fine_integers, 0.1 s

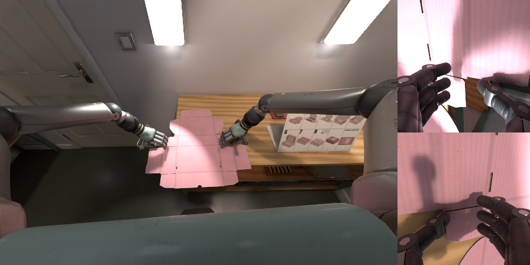R 524 -202 849, -2 39 -92, -8 92 39, 37, tips 0 -28 145, 23 26 147, 0 26 147, -23 26 147. L 530 182 846, -9 -52 -85, 14 83 -53, 37, tips 0 29 145, 23 -26 147, 0 -26 147, -23 -26 147. Base. Head -4 54. Camera 128 -5 1502, 58 -4 -81, -7 -100 0
52445,-20186,84875,1232,-30677,-6315,3659,0,-2789,14521,2303,2639,14693,0,2639,14693,-2303,2640,14693,52990,18158,84583,-2535,-29667,8549,3716,0,2854,14485,2303,-2632,14670,0,-2632,14670,-2303,-2633,14670,0,0,0,-676,9410

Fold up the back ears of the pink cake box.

51817,-19702,85314,2186,-30203,-6922,4058,0,-3171,14624,2303,2664,14695,0,2665,14695,-2303,2665,14695,52646,18520,85657,-3158,-29504,8508,3695,0,2803,14475,2303,-2650,14591,0,-2650,14591,-2303,-2650,14591,4,-6,0,-668,9408
